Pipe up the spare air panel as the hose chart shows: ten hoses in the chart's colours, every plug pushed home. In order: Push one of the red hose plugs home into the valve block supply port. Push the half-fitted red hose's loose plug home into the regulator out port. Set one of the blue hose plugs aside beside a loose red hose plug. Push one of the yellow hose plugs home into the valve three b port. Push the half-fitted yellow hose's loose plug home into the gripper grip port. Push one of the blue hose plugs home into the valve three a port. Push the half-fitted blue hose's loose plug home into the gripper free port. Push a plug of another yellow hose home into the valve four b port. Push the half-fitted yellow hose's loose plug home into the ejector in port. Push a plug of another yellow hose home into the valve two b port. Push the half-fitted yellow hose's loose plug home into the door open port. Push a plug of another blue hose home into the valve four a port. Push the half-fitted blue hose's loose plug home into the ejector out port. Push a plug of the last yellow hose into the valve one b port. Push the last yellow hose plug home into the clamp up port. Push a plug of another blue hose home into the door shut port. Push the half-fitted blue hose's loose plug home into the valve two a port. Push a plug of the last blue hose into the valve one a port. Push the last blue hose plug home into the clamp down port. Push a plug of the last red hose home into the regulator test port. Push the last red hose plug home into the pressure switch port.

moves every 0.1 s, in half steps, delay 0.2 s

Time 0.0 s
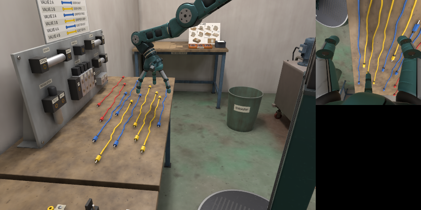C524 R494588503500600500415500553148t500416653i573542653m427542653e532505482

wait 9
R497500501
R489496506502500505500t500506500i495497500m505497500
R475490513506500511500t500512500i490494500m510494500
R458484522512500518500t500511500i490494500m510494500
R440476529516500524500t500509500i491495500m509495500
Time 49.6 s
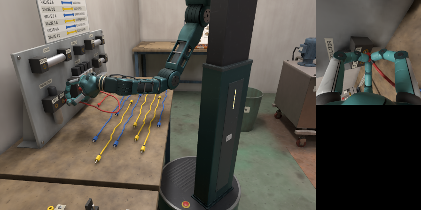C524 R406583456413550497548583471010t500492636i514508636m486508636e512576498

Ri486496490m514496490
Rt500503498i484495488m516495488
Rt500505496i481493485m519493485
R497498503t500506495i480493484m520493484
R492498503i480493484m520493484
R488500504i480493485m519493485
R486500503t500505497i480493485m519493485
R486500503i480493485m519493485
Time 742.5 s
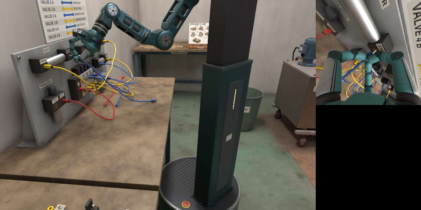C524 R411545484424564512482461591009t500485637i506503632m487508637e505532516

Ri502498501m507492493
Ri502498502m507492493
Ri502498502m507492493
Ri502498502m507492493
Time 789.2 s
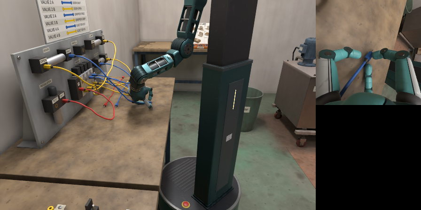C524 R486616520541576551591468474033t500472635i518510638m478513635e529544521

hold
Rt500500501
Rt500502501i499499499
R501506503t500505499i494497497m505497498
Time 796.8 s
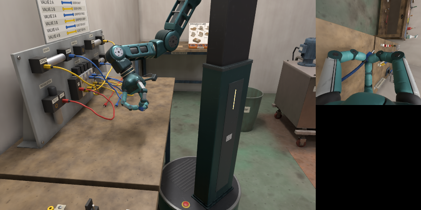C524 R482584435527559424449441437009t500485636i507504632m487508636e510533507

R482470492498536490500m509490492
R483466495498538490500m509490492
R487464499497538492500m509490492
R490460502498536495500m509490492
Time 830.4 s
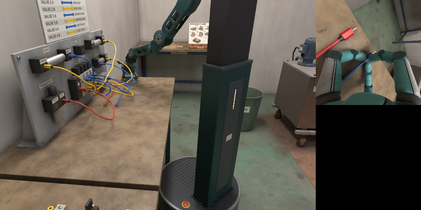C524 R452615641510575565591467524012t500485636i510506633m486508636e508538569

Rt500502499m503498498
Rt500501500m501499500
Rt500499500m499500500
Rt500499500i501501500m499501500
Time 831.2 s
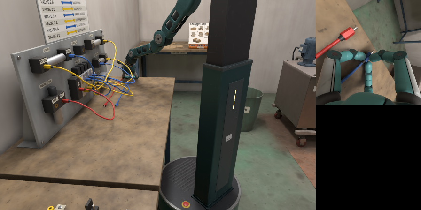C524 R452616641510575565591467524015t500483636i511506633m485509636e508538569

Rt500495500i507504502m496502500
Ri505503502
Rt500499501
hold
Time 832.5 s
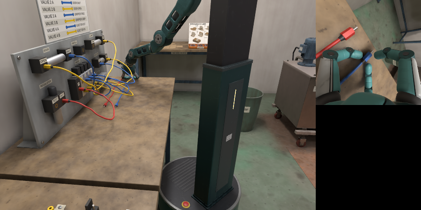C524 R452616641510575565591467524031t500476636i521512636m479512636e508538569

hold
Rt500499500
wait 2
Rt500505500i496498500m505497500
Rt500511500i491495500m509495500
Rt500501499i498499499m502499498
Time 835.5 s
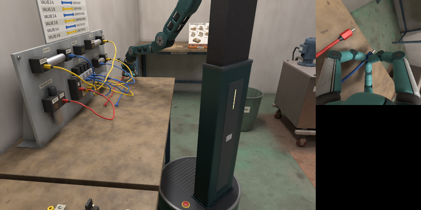C524 R452611640510575565591467524011t500484636i509505632m486508635e510540567

hold
hold
hold
hold
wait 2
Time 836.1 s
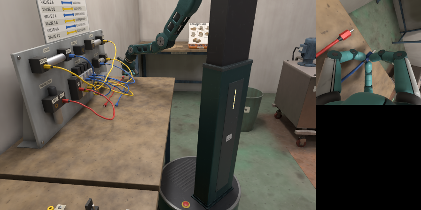C524 R452609640510575565591467524013t500484636i510506633m486508636e511541566

Rt500502498i501500500
Rm503498498
hold
hold
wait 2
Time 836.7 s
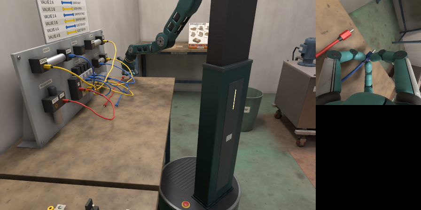C524 R452609640510575565591467524013t500484635i511506634m486508635e511541566

R500496500
R500492500t500504499i499499500m504497498
R500490500
R500492500
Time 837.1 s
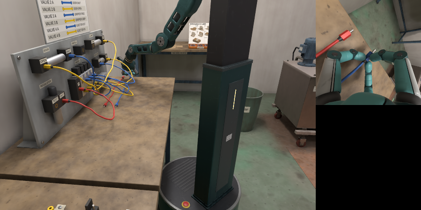C524 R452609640510575565591467524013t500484635i511506634m486508635e511541566

R500492500m505497497
R500492500
R500494500
hold
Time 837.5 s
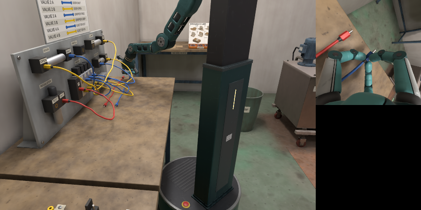C524 R452607640510575565591467524012t500484636i510506634m486508636e511541566

hold
R511490505501502498500
R523476512503502499500
R545466521504506500500
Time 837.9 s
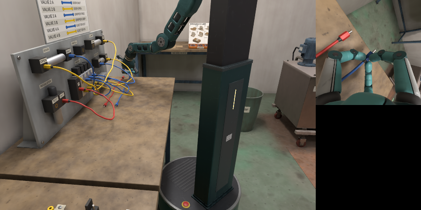C524 R452606640510575565591467524012t500484636i510506633m486508636e512541566

R569460527506508500500
R585456525506510500500i499500500m506497496
R593456521507512499500t500504497i498499499m507496495
R595456516508512497500t500505497i497498498m508496494
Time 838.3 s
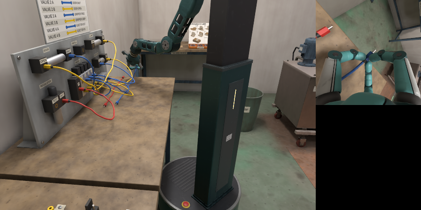C524 R464598645513573567592466519012t500484636i510506633m486508636e518545564

R598456510508512497500t500506496i497498497m509495493
R595454505508512497500t500507495i496498497m510494492
R595452501508512497500t500508495m511494492
R591446499506510496500
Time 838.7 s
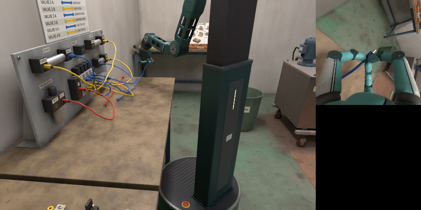C524 R485588648519569570593465509010t500484636i507504631m486508636e530551559

R589440500506510496500
R581434508508510497500
R574428515508510497500
R559420531508506497500
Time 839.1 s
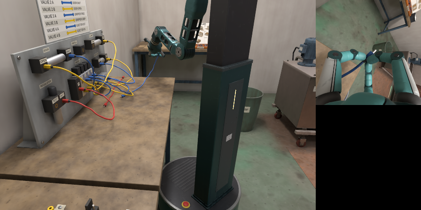C524 R505576648525565572593463501008t500484636i505503630m487508636e538554554

R541416547508504497500
R522416561506500496500t500506495i501501501m509495493
R508418570506496496500t500504497i504502503m506497496
R496420572506494496500t500503498
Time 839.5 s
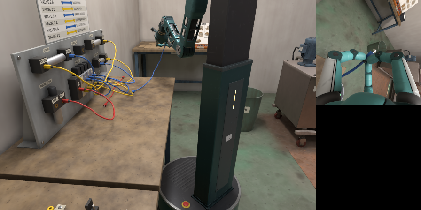C524 R517558656529560574592461495008t500484636i505503630m487508636e538552559

R489418569505494498500t500503498i502501502
R484414560505492498500t500502499i502501502m502500499
R479412552505490498500t500504498i498499500m503498499
R469408539505488498500t500504499i497498499m504498499
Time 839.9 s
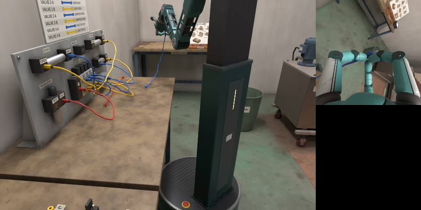C524 R515540672527557578591459498005t500488634i508505632m491505632e534544577

R469424522505488498500t500499503i503502504m497502504
R482462508t500500501i499500501m500500501
Rt500498502i503501502m497502503
Rt500502499i497498498m503498499
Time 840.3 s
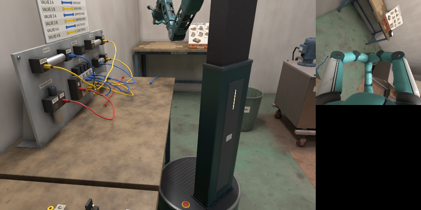C524 R509523679521553582591458504004t500489635i509505634m492505634e529533590

R500500500t500499501i501501501m499501502
Rt500502499i497498498m503498498
R500500500t500499501i502501502m498501502
Rt500500501i501501502
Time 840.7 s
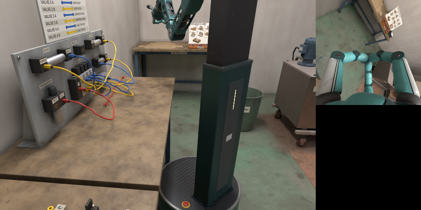C524 R509523679521553582591458504003t500489635i508505635m492505635e529533590

Rm499501502
hold
hold
hold
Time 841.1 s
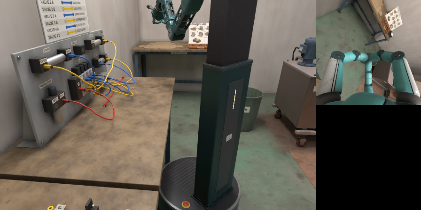C524 R509523679521553582591458504005t500489636i509505636m491505637e529533590

hold
hold
hold
hold
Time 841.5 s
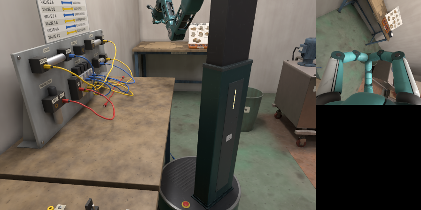C524 R509523679521553582591458504005t500489636i509505636m491505637e529533590

hold
hold
hold
hold
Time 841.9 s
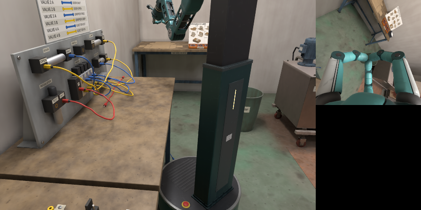C524 R509523679521553582591458504005t500489636i509505636m491505637e529533590

hold
hold
hold
hold
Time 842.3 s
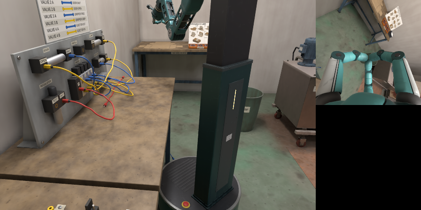C524 R509523679521553582591458504005t500489636i509505636m491505637e529533590

hold
hold
hold
hold
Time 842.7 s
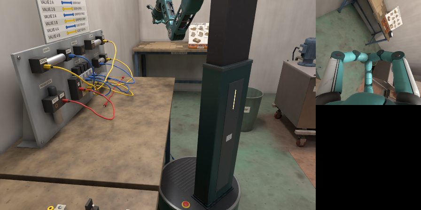C524 R509523679521553582591458504005t500489636i509505636m491505637e529533590

hold
hold
hold
B500500499
B497500494
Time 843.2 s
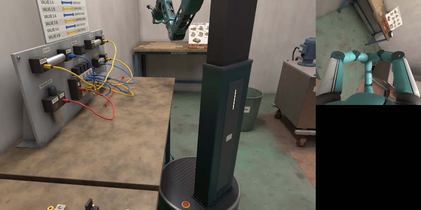C524 R509523679521553582591458504005t500489636i509505636m491505637e529533590

B492500484
B487500473
B483501462
R508496497 B478501453
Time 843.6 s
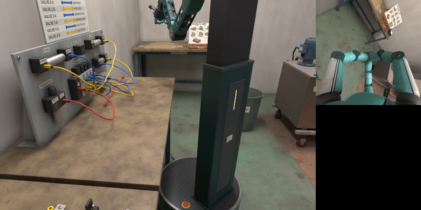C524 R515523679524553581591458501005t500489636i509505636m491505637e531533590

B474501446
B471502439
R501498498 B469502432
B466502428
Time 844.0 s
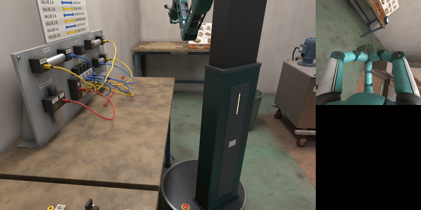C524 R546523676536553577590458487005t500489636i509505636m491505637e546533586

R501500498 B464502425
B463503422
B464503421
B465503424
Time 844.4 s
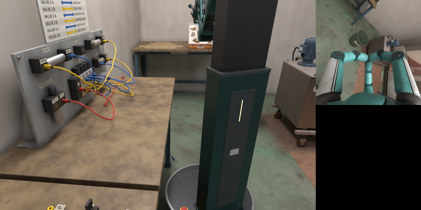C524 R590523662552553567585458468005t500489636i509505636m491505637e569533575

B466502428
B467502432
B470502436
B474502443
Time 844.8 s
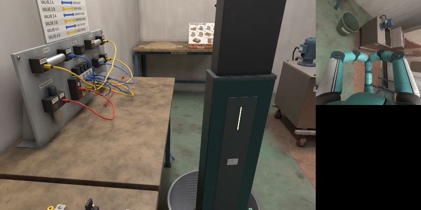C524 R630523639566553553575458449005t500489636i509505636m491505637e590533558

B478502452
R498502506 B482501462
B487501472
R496500505 B492501482
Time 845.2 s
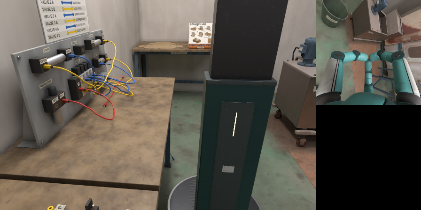C524 R656522616574553541565458437005t500489636i509505636m491505637e604533543

B497501491
R497500503 B504501492
R498502504 B515500484
B527500471
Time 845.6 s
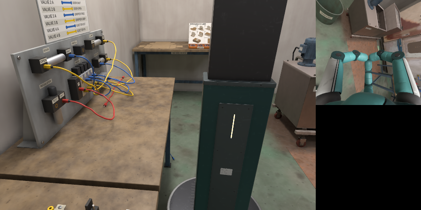C524 R661522610576553538563458434005t500489636i509505636m491505637e607533537

R506506507 B537499460
B546498449
R507504505 B554497442
B560497438
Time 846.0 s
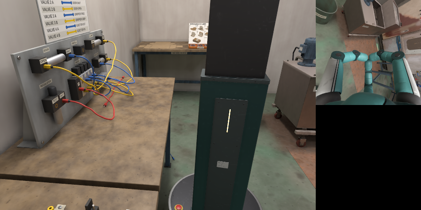C524 R675522615579553532557458429005t500489636i509505636m491505637e614533545

B564496435
B566496432
B565495434
B562496437
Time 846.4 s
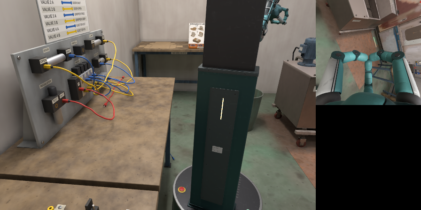C524 R708522619583553517543458420005t500489636i509505636m491505637e634533561

B558496443
B552496449
B544497457
B534498469
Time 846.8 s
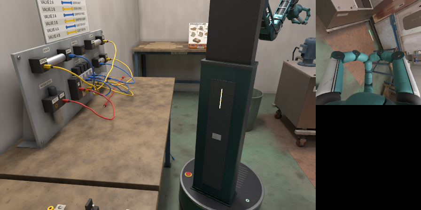C524 R742523618585553501528458414005t500489636i509505636m491505637e658533575

B523498480
R493496497 B512499490
B506499502
R493494497 B509499512
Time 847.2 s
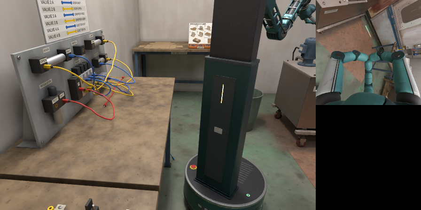C524 R759523616584554493520458412005t500489636i509505637m491505637e673533580

B517499523
R503504508 B527500534
B536500546
R505506513 B544501555
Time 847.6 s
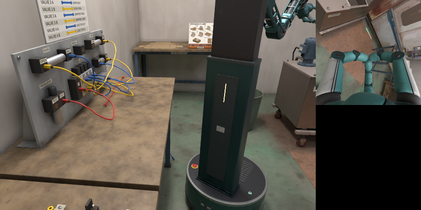C524 R757522624585553497523458412005t500489636i509505637m491505637e675533586

B550502564
B556503572
R495500502 B561504577
B564505581
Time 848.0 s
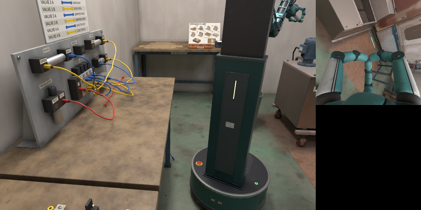C524 R754523664584553511537458417005t500489636i509505637m491505637e678533610

B566505582
B567505582
B566506581
B564506579
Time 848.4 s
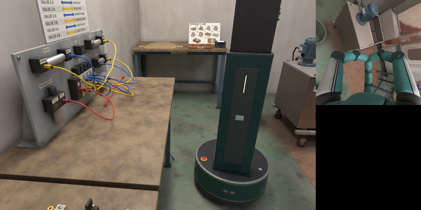C524 R736523718579553530555458428005t500489636i509505637m491505637e675533646

B561505572
B556504564
B550504559
B544503551
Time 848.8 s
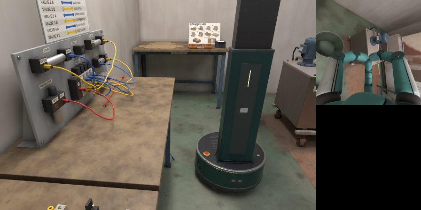C524 R707523764570553547570458443005t500489636i509505637m491505637e664533681

R500496494 B536503541
R502496494 B528502531
B519502519
R505496493 B509501508
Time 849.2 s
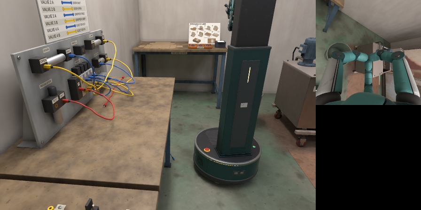C524 R682523791562553557578458454005t500489636i509505637m491505637e652533703

hold
hold
hold
hold
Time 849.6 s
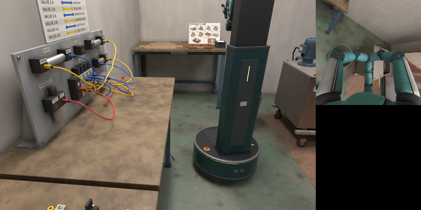C524 R679523795561553559579458456005t500489636i509505637m491505637e649533709

hold
hold
hold
hold
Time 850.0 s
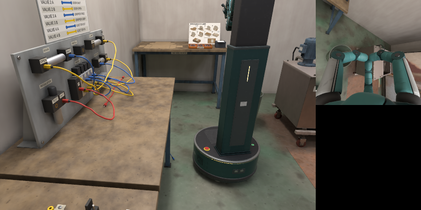C524 R678523795561553559579458456005t500489636i509505637m491505637e649533709

R484504502498494499500t500497500i503502500m497502500 B500500500
R463514506496488498500t500491500i508504500m492504500
R440528510493480495500t500487501i511507500m489507500
R424536512492474494500t500490500
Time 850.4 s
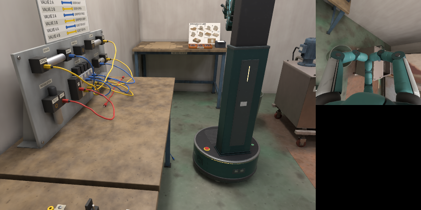C524 R676523795559553560581457459008t500488636i511506636m490506637e648533709

R414540510492470494500t500494500
R407542505490468494500
R405544499490468494500
R406544498490468494500
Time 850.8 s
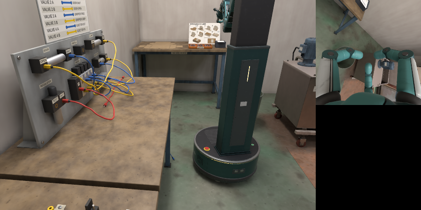C524 R659531797549555568585452478031t500476636i520512637m480512637e643536706

R405544493492466494500
R404544491492466494500
R405544484492466494500
R406542481492466494500
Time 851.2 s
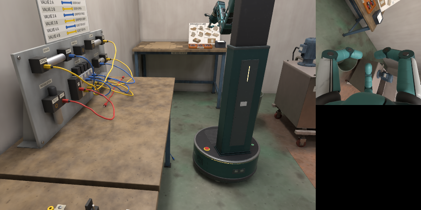C524 R637541796534558574584446503032t500475636i521512637m479512637e636539703

R408542477492466494500
R409542473493466495500
R412544468493466495500
R412542466493466495500
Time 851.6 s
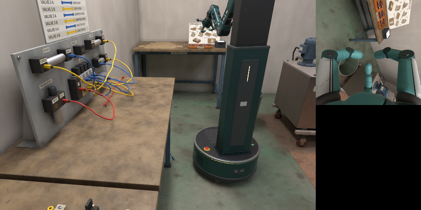C524 R616551792518561577578443527032t500475636i521512637m479512637e630542698

R413542459493466495500
R414540456493466497500
R418542453491466496500
R419542449493464495500
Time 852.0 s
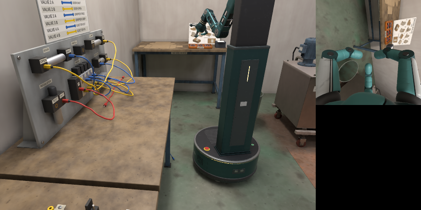C524 R597560783501564577566442548032t500475636i521512637m479512637e625544693

R421540445493464497500
R425540441493466497500
R428538438494466498500
R430540434493466497500
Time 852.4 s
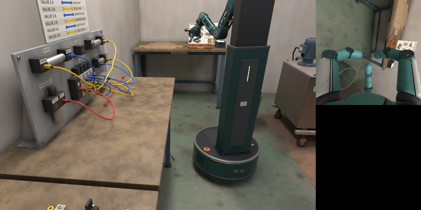C524 R579569771483569571548443567032t500475636i521512637m479512637e622546688

R433538431493466497500
R435538427493464497500
R439538423492464499500
R443536422494466500500
